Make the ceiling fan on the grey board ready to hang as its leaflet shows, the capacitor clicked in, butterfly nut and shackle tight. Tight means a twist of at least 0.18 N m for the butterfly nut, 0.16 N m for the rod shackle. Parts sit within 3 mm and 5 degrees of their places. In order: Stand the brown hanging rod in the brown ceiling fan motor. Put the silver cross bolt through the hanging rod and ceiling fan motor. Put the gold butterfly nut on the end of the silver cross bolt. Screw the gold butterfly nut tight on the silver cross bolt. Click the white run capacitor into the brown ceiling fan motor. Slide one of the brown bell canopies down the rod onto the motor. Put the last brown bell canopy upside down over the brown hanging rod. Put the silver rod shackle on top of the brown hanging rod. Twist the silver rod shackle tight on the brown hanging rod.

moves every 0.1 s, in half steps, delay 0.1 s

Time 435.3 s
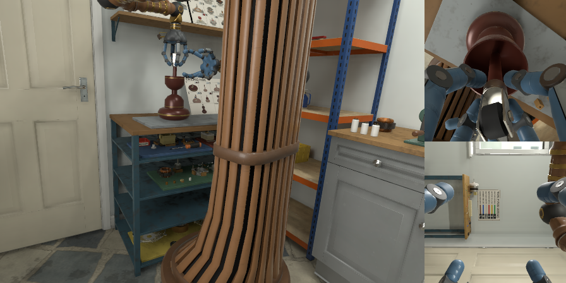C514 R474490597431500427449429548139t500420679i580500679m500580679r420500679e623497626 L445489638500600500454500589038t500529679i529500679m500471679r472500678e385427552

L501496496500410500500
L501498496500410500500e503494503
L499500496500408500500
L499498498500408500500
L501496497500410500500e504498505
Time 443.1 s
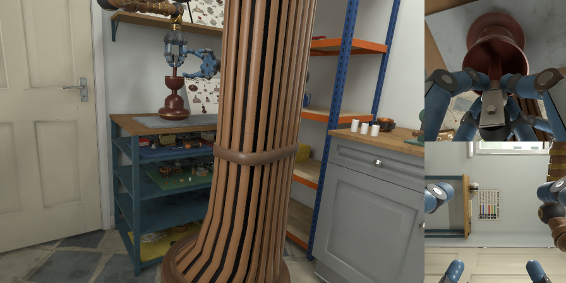C514 R474490597431500427449429548139t500420679i580500679m500580679r420500679e623497626 L445490638500600500542500591026t500522679i523500679m500477679r478500678e385429552

Lt500487493i480500490m501519490r516500492
Lt500485492i478500488m501522488r518500490
Lt500492496i487500494m501512494r510500495
Lt500499500i499500500m500501500r501500500
Lt500501500i501500500m500499500r499500500
Lt500501500i501500500m500499500r499500500
Lt500502499i501500499m500499499r498500499
Lt500502499i502500499m500498499r498500499
Lt500505499i505500499m500496499r495500500
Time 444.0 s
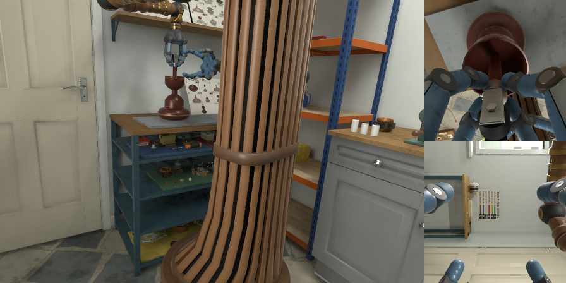C514 R474490597431500427449429548139t500420679i580500679m500580679r420500679e623497626 L445490638500600500542500591031t500525679i525500680m500474679r475500678e385429552

Lt500504500i504500500
Lr497500501
hold
L501498496500482500500e503494503
L501498497500444500500
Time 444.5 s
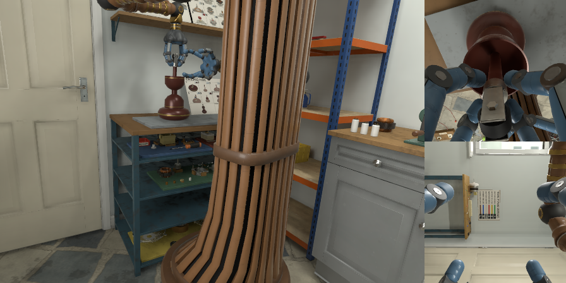C514 R474490597431500427449429548139t500420679i580500679m500580679r420500679e623497626 L445490638500600500540500592038t500529679i529500679m500471679r471500679e385429552

L499498498499414498500e504498505
L499500498500406500500
L499500496500408500500e500500500
L501500496500410500500
L501496496500410500500e503492503
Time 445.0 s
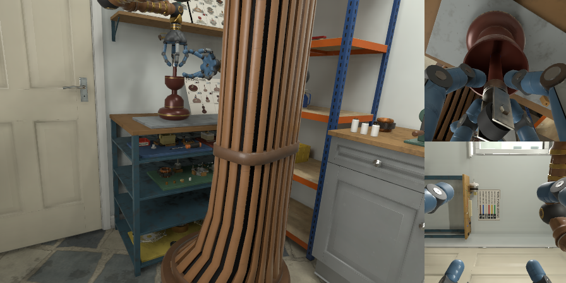C514 R474490597431500427449429548139t500420679i580500679m500580679r420500679e623497626 L445490638500600500462501592039t500529679i529500679m500471679r471500679e385427552

L501498496500408500500
L501496497501408502500
L501496497500406500500e503496503
L501498497500406500500
L499498496500406500500e503492503
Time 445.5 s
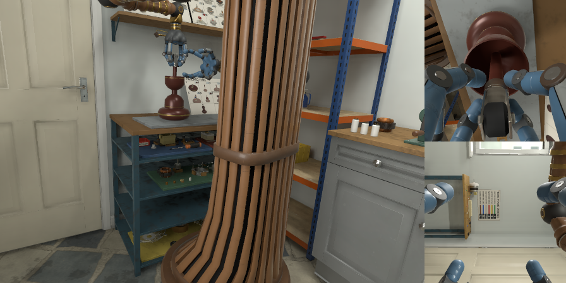C514 R474490597431500427449429548139t500420679i580500679m500580679r420500679e623497626 L445490638500600500404500528039t500529679i529500679m500471679r471500679e385426552

L499498496500406500500
L499498496500406500500
L499500496500406500500e504500505
L499500498500404500500e503492503
L501498496500404500500
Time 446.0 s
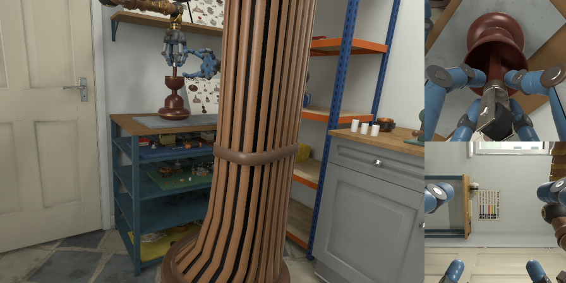C514 R474490597431500427449429548139t500420679i580500679m500580679r420500679e623497626 L444490638500600500419500441039t500529679i529500679m500471679r471500679e385425552

L500498494500406500500e499494498
L499498496500408500500
L501498496500410500500e503494503
L501498496500410500500
L501498496500410500500e503494503
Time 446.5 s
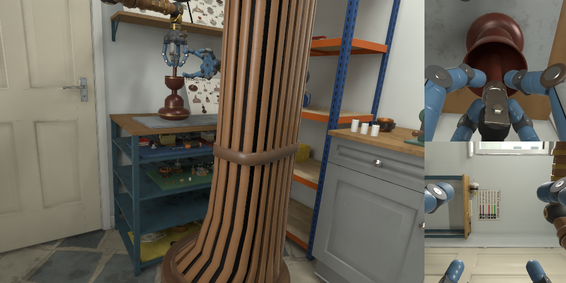C514 R474490597431500427449429548139t500420679i580500679m500580679r420500679e623497626 L444490638500600499496499400039t500529679i529500679m500471679r471500679e385423552

L501498497502408499500
L501498497502406499500e503494503
L499498496500406500500
L499498496500408500500e503490501
L501498496500410500500
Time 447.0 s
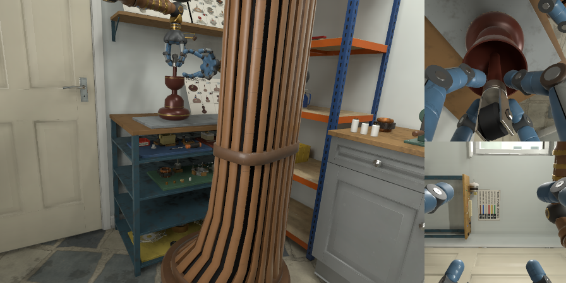C514 R474490597431500427449429548139t500420679i580500679m500580679r420500679e623497626 L444490638500600500575500434039t500529679i529500679m500471679r471500679e385421552

L501498497500408500500e503492501
L501498497500406500500
L501498496500406500500e503492501
L501498496500406500500
L501498496500408500500e503490501
